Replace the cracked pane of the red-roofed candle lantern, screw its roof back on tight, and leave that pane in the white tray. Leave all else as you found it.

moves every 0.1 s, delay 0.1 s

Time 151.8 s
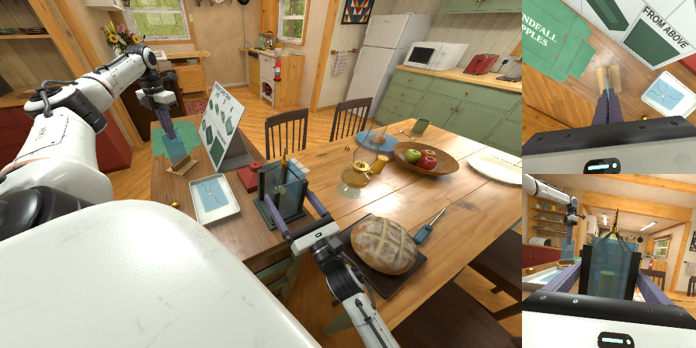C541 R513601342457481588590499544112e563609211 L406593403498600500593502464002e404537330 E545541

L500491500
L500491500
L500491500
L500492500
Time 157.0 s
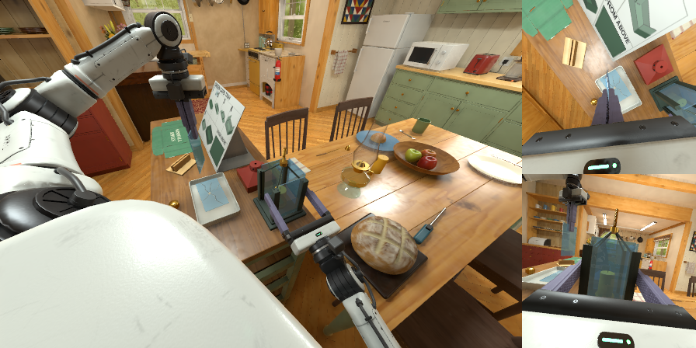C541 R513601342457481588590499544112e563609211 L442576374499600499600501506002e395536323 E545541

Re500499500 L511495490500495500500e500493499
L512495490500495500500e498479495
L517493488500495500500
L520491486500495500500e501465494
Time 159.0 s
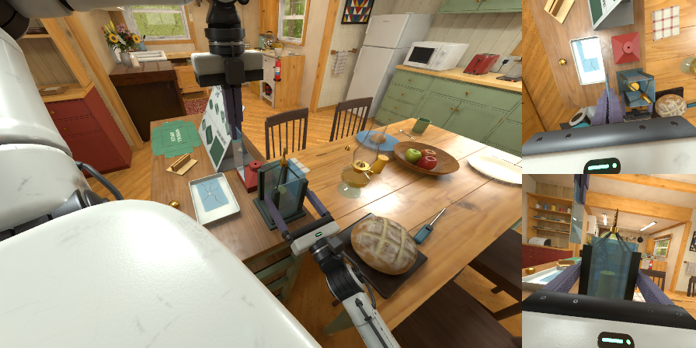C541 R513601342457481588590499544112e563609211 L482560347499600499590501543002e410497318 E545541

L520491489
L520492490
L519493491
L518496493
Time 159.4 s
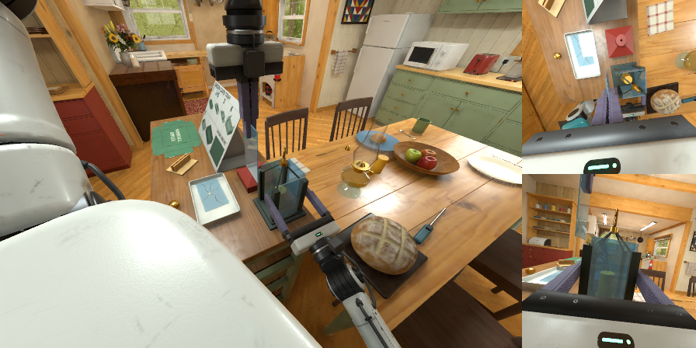C541 R513601342457481588590499544112e563609211 L491556342499600499590501543002e418492318 E545541

L517497495
L515499497e512500505
L512500498
L510501500e507503507
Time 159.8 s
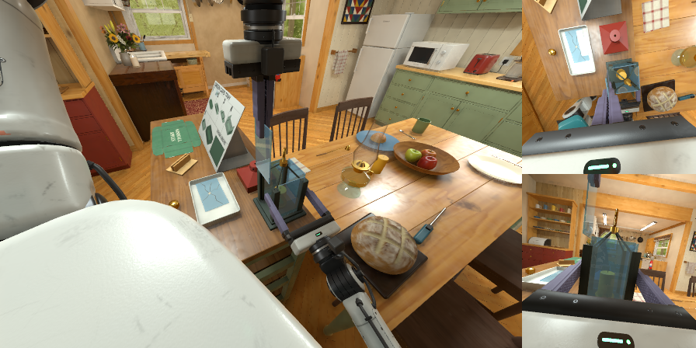C541 R513600342457481588590499544112e563608211 L498555340499600499590501543002e424488318 E545541

L508502501
L505503501
hold
hold
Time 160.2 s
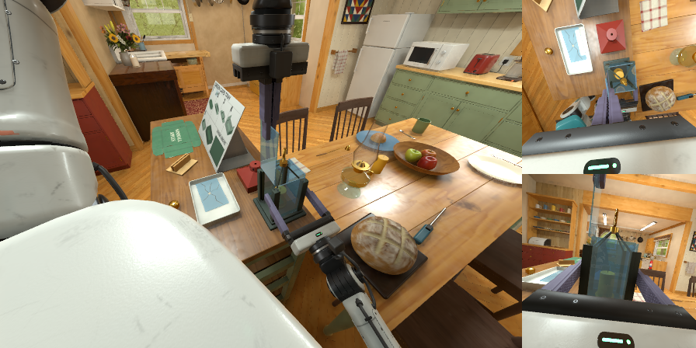C541 R513601342457481588590499544112e563609211 L501556341499600499590501543002e427489320 E545541

hold
L500501500
L499503500
L499504500
L499504500
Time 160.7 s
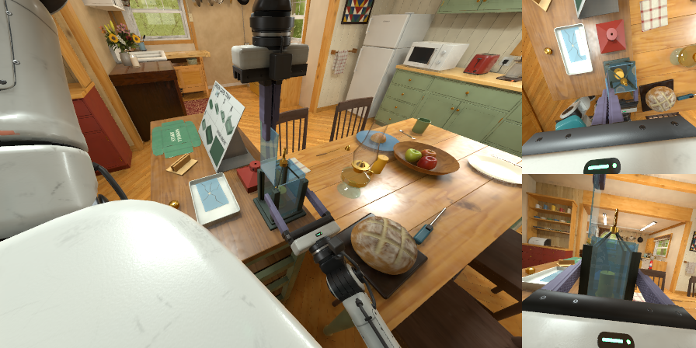C541 R513601342457481588590499544112e563609211 L500557341499600499590501543002e427490320 E545541

L500505500
L500505500
L500504500
L500503500
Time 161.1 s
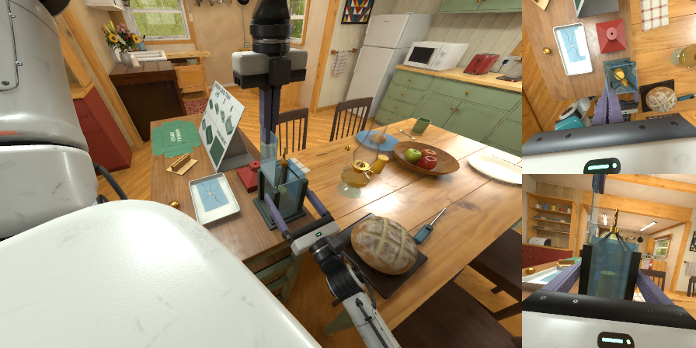C541 R513601342457481588590499544112e563609211 L500559341499600499590501543002e426490321 E545541

hold
hold
hold
L499501500
L499502500
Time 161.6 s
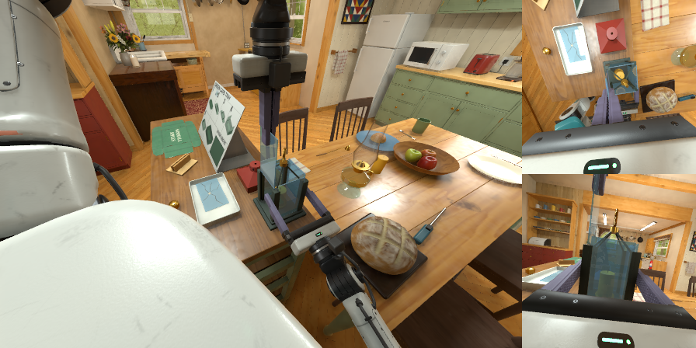C541 R513601342457481588590499544112e563609211 L500560341499600499590501543002e427490321 E545541

L500502500
L501502500
L500502500
L500502500
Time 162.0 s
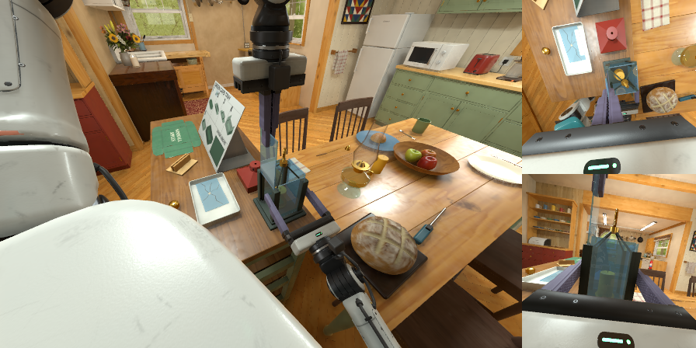C541 R513601342457482588590499544112e563609211 L500561341499600499590501543002e426491321 E545541

L500502500
L500502500
L500502500
L500502500
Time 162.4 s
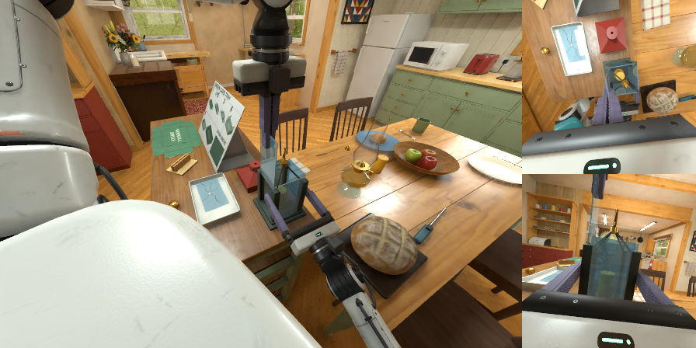C541 R513601342457481588590499544112e563609211 L501562341499600499590501543002e426491321 E545541

L500502500
L500502500
hold
hold
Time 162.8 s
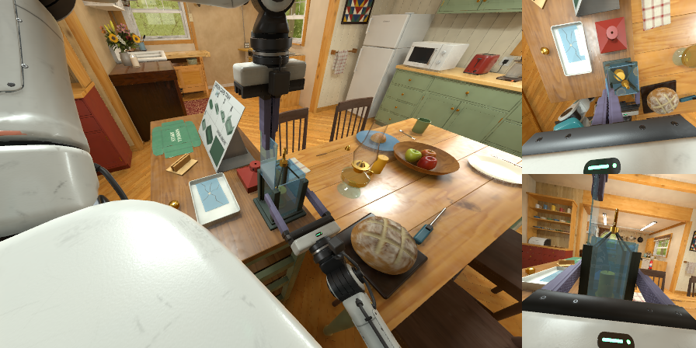C541 R513601342457482588590499544112e563609211 L500563341499600499590501543002e426491322 E545541

hold
L500501500
L500502500
L500504499
L500506499
L500507500
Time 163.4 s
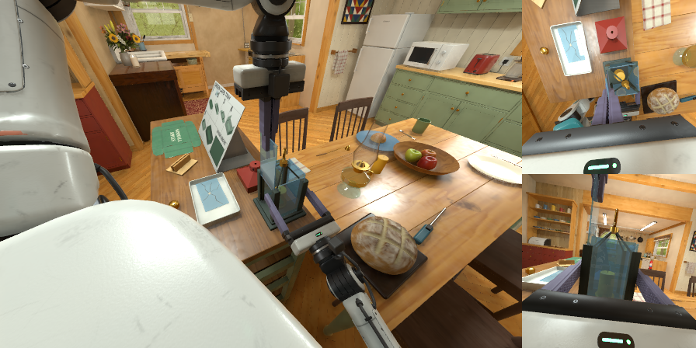C541 R513601342457482588590499544112e563609211 L500564341499600499590501543002e426491322 E545541

L499508500
L499509500
L500510499
L500510500
